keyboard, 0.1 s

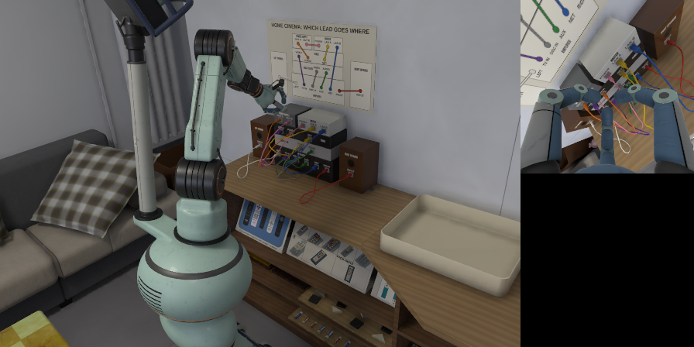R 52 573 1698, 64 63 45, -32 75 -58, 23, tips 0 -19 133, 17 10 133, -17 10 133. Base. Camera 923, -3 45 89, 100 7 0

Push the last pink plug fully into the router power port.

> a5 r12 s5 x1
